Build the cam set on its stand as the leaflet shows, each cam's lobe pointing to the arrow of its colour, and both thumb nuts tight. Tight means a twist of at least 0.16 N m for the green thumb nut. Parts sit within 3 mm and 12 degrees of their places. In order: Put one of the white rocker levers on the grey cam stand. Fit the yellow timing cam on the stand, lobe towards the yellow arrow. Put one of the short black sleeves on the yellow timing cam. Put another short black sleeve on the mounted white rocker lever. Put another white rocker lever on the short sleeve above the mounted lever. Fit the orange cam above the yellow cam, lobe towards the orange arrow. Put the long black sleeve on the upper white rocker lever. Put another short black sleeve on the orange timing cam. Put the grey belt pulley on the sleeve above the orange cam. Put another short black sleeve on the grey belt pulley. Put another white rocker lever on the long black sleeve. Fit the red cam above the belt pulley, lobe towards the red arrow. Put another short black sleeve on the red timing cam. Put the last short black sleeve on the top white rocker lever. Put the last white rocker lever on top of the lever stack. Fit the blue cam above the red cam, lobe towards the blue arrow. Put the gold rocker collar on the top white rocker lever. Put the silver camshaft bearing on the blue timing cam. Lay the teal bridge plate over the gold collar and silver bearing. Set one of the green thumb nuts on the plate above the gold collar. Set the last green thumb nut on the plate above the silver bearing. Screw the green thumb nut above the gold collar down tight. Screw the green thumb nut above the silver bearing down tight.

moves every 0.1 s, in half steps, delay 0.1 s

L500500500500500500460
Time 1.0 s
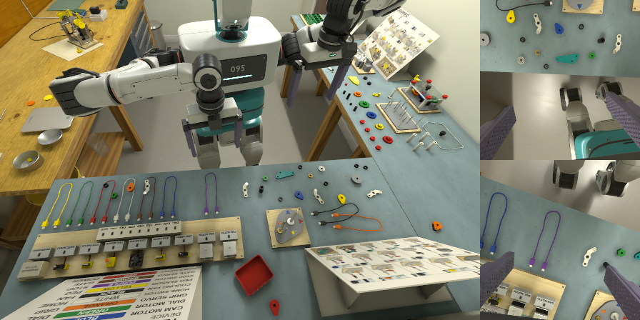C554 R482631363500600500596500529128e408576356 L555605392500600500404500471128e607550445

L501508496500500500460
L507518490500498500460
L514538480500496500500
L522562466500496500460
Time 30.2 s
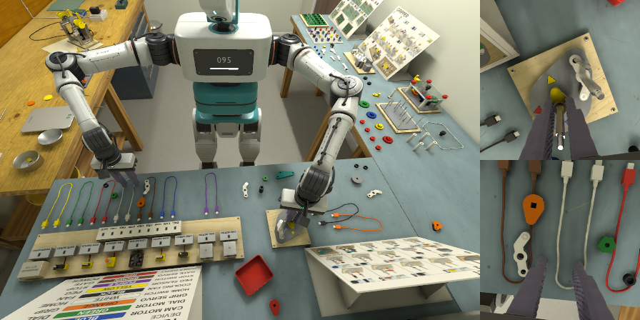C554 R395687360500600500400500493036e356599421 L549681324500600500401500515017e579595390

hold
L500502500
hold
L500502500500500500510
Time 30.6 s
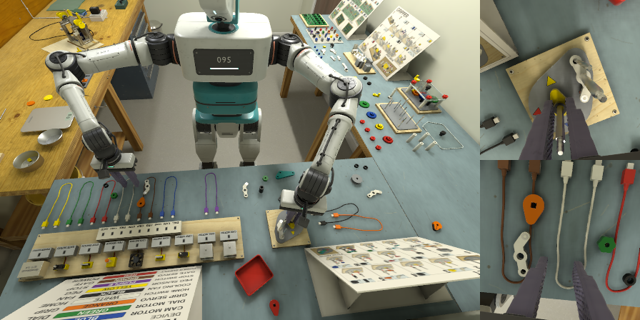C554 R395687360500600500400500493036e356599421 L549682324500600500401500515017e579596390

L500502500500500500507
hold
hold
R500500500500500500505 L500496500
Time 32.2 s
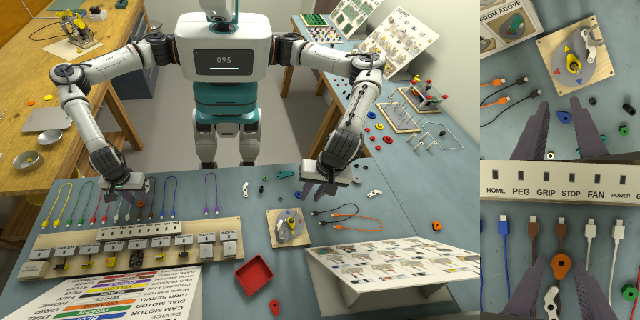C554 R409687342500600501400500500041e369598402 L561656336500600500401500513030e593583401

L586518583503496500500
L588520585503496500500
L586530580503494500500
L581540575
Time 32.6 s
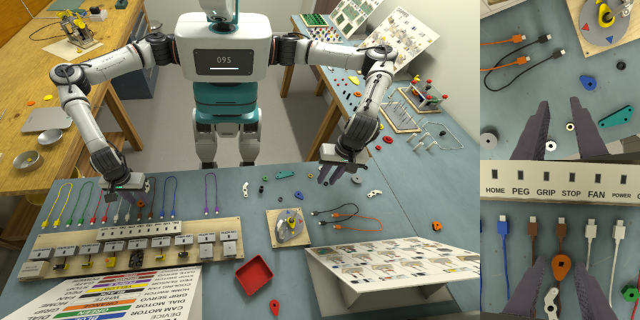C554 R409687342500600500400500500041e369599402 L580661355500600500400500509030e611586420

L560558558501498499500e534522566
L542572540500498500500
L523578522
L512580511501498499500
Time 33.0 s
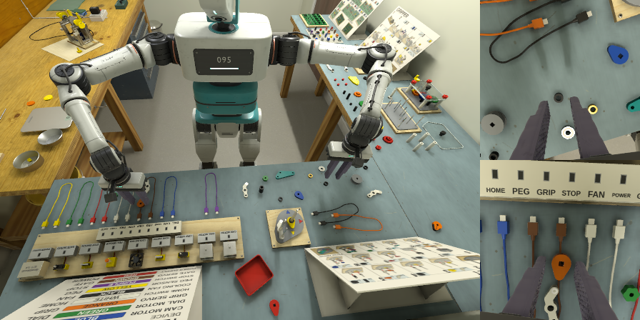C554 R408687342500600500400500500041e369599402 L592675366500600500400500507030e619592435

L504562501
L500538500
L500518500
hold
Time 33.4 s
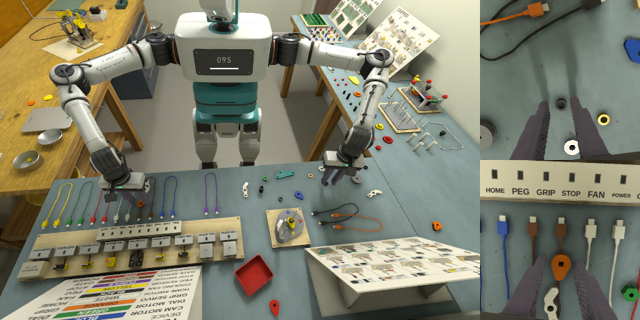C554 R408687342500600500400500500041e369599402 L593687367501600500400501506030e618596433

hold
hold
R500508500 L499506501
R499516499 L497514506
R497520500 L499518504
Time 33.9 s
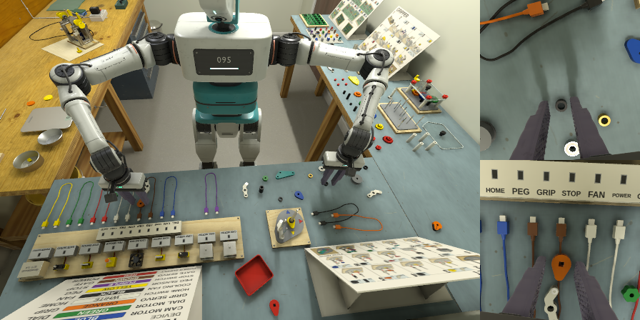C554 R409687342500600500400500500041e369599402 L593687367501600500400501506030e618596433

R499518501 L499518501
R500510500 L500512500
hold
hold
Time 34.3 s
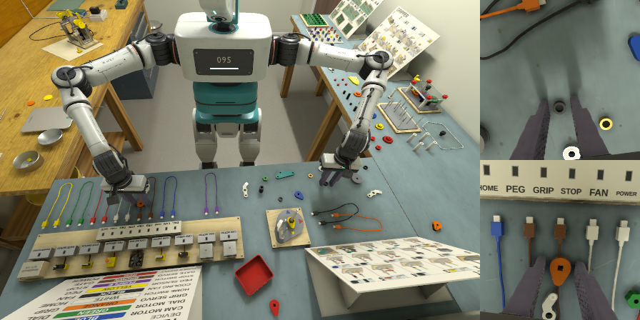C554 R408691342500600500400500500041e369600402 L592691368501600500400501506030e618597433

R500500500500500500460 L500500500500500500470
hold
hold
hold
hold
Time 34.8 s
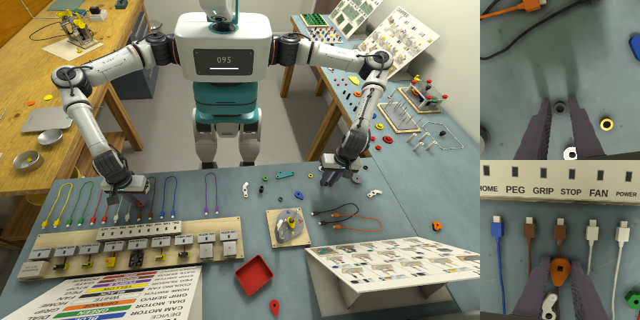C554 R408691342500600500400500500028e369600402 L593691368501600500400501506017e618597433

hold
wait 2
R500486500 L500486500
R500468503 L499470499
R502442513 L493446496e502482507
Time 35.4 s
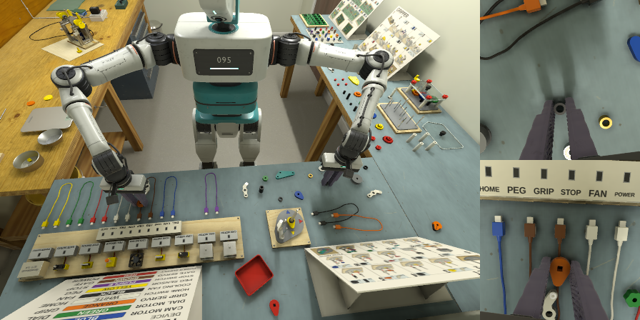C554 R408689342500600500400500500028e369600402 L593689367501600500400501506016e618597433

R501422528 L486426489e497474497
R501410548 L468420469501502501500
R501406565 L447426451
R501404574 L431442436500504500500
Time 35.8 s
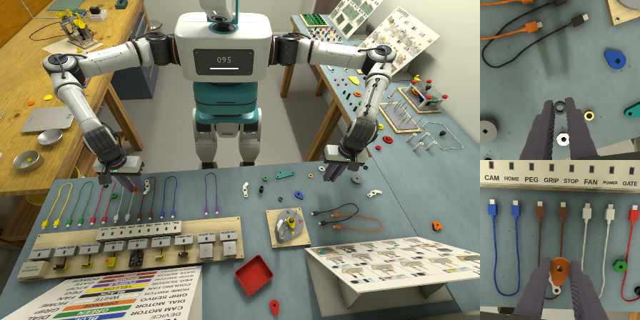C554 R408671350500600499400500500028e364594408 L587673362500600500400500507016e617592432

R500406575 L422458428
R501414568e480476541 L419464425500504500500
R501426559e485476536 L418466424
R501446542e491484524 L418466424499504499500
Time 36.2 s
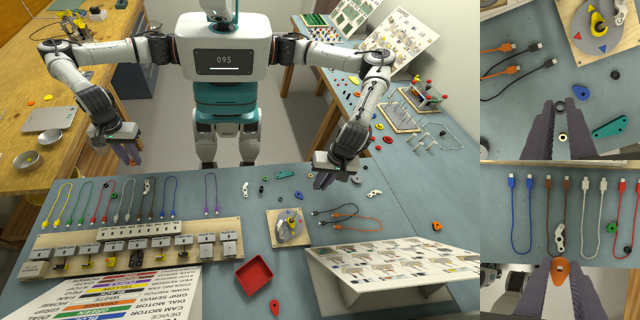C554 R408651365500600499400500500028e357589420 L570663346500600501401500510016e607587414

R500468525e496496510 L419466425497504500500
R500486511 L419464425499504501500
R501498504 L421466426499504501500
L424470429
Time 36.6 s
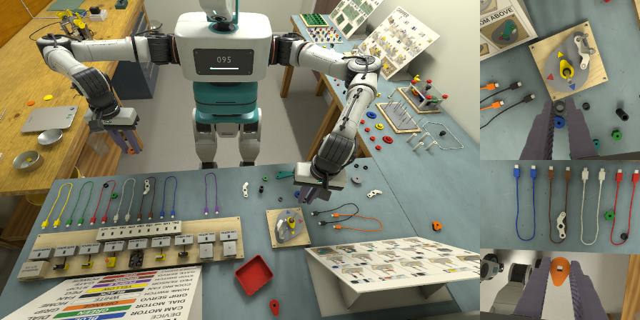C554 R408645370500600500400500500028e356587423 L552655330500600501401500513016e589584398

R500500500 L432476438499502499500
L451498453499502499500
L468522469497502500500
L487530482e479508493
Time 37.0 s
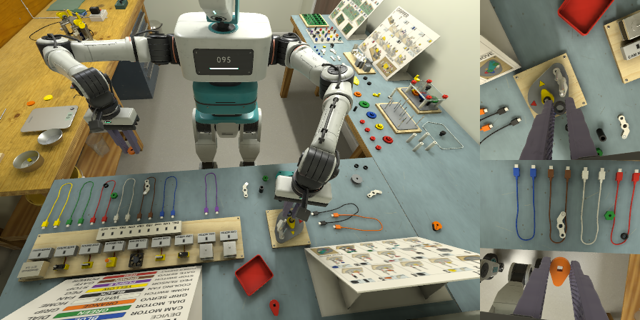C554 R408645370500600500400500500028e356587423 L539653318500600501401500515016e568585387

L498528493e494506497
L500514497
L500506500
hold
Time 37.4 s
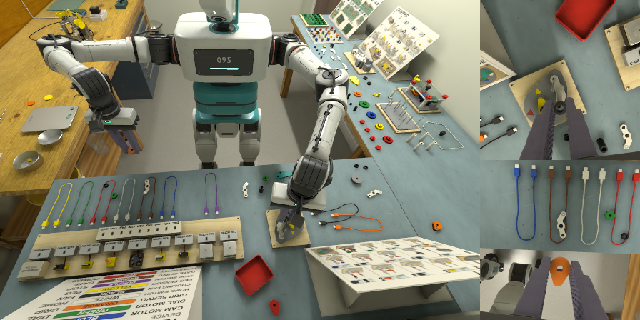C554 R409645370500600500400500500028e356587423 L538658316500600500401500515016e565587386

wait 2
L501510501
L503520500
L503526500
L500532500
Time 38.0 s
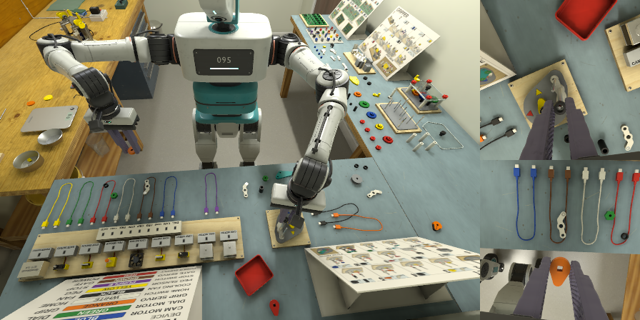C554 R409645370500600500400500500028e356587423 L538660316500600500401500515016e565588386

L500548500
L500564500
L500572500
L500570500
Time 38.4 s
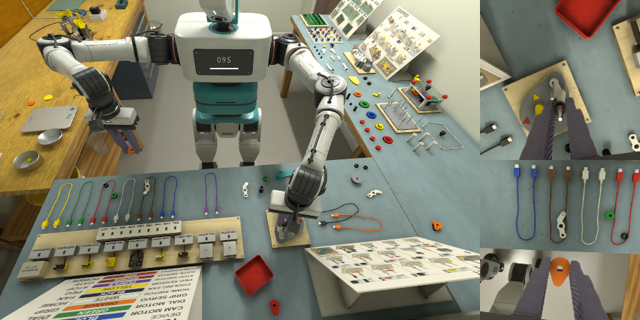C554 R409645370500600500400500500028e356587423 L538670316500600500401500515016e566594385

L500552500
L500532500
L499514499
L500504500
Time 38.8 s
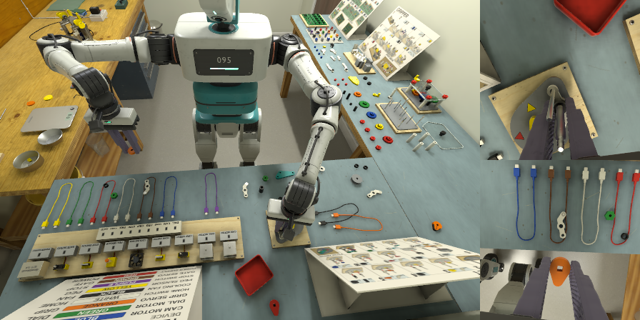C554 R409645370500600500400500500028e356587423 L538682316500600500401500515016e565600385

hold
hold
L500502500500500500510
L500502500500500500507
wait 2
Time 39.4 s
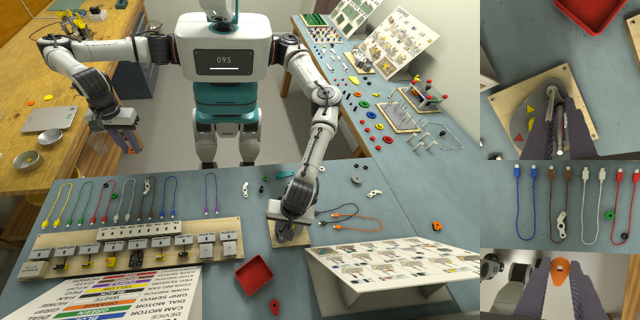C554 R409645370500600500400500500028e356587423 L538682316500600500401500515016e565600385

hold
hold
L500492500
Re499500501 L500478500e500482500
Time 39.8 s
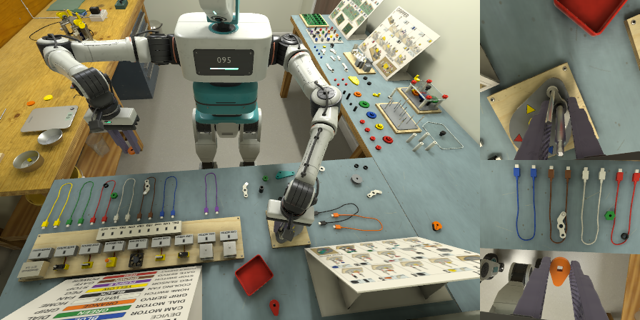C554 R409645370500600500400500500028e356587423 L538683316500600500401500515023e565601385

L501454499e503466503
L500426500
L500404500
L500388500
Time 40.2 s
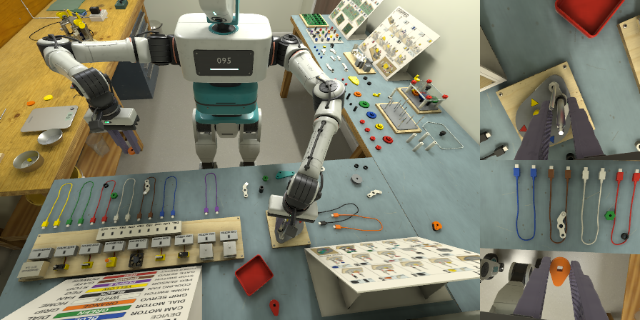C554 R408645370500600500400500500028e356588423 L538673316500600500401500515023e566594385

L496396507
R500500500 L486420520501496499500
L475460537501492499504e519464512
L464504554500490500500
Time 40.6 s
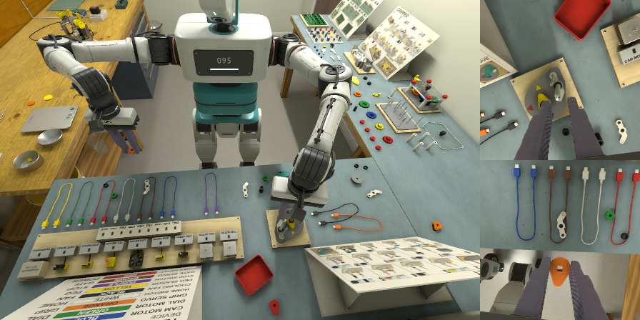C554 R409645370500600500400500500028e356588423 L537651318500600500401500514023e566584387

L453536569501486501500
L446556579501484501500
L444566584500484500500e520504505
L444568584501484501500
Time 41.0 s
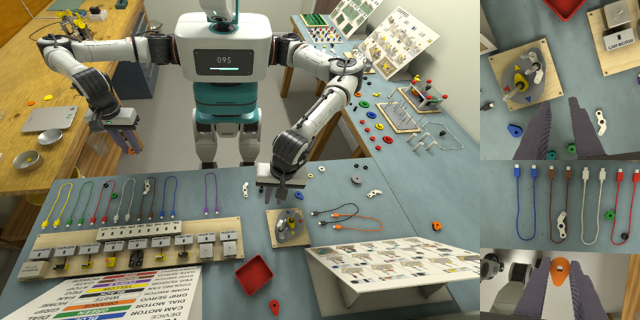C554 R409645370500600500400500500028e356587423 L527657332500600499400500504027e574582390

L442566583501482501500
L444568584503482500500
L450570574501486501500
L464574554501490501500e483524489
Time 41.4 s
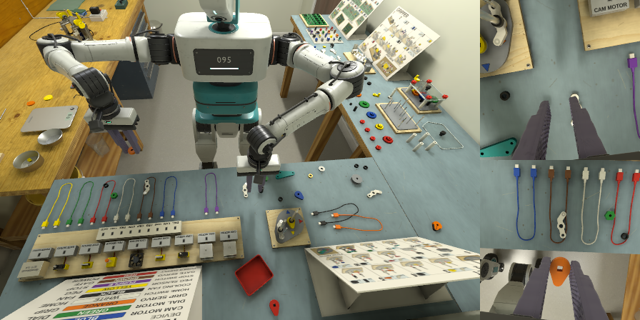C554 R409645370500600500400500500028e356587423 L514672351501600500400501491027e575584390

L478566532501494501500
L490546513
L497526503
hold
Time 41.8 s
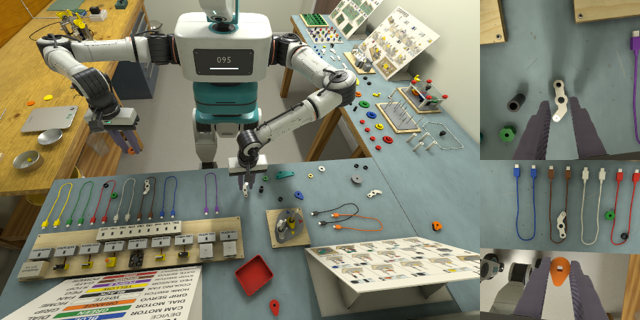C554 R409645370500600500400500500028e356587423 L508685359500600500401500486027e571590388

L501502499
hold
hold
L500506497500498500500
L497512494
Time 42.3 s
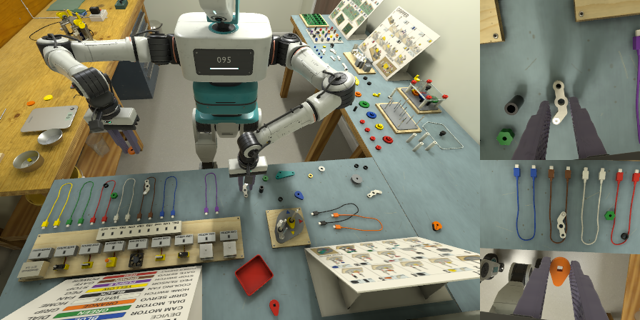C554 R409645370500600500400500500028e356587423 L508687359500600500401500486027e571591387

L497516494500498500500
L499514499
L500508500
hold
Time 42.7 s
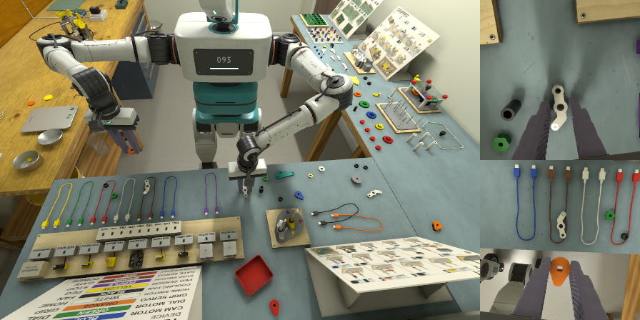C554 R409645370500600500400500500028e356587423 L508690358500600500401500484027e570593387

hold
L500500500500500500473
hold
hold
hold
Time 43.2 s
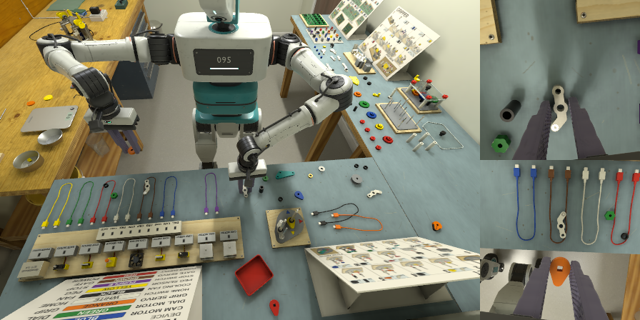C554 R409645370500600500400500500028e356587423 L508690358500600500401500484019e570593387

hold
hold
L500486500
L499468499
L504442493
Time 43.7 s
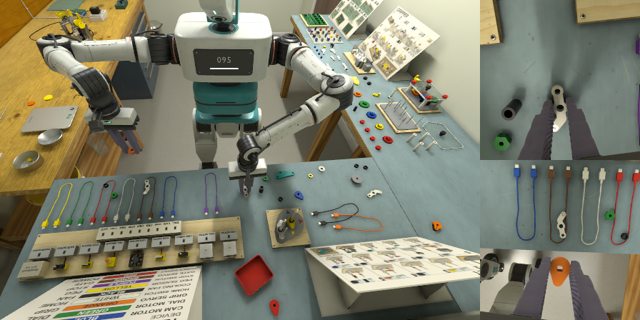C554 R409645370500600500400500500028e356587423 L508688358500600500401500484018e571592387

L512422484e512456511
L526412461
L543416438500502500500
L555432423
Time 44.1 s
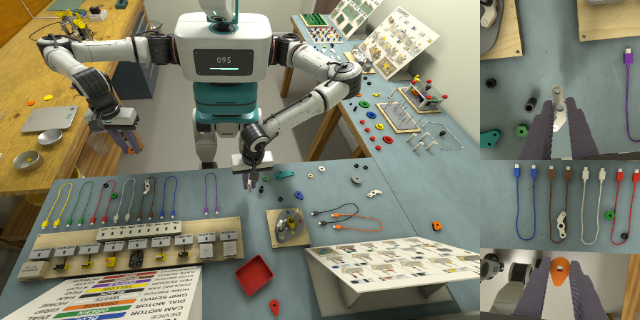C554 R408645370500600500400500500028e356587423 L512671352500600500401500485018e573584389

L561444414501502499500
L562450410e490494499
L562450410499502499500e480492495
L559452415e472494492
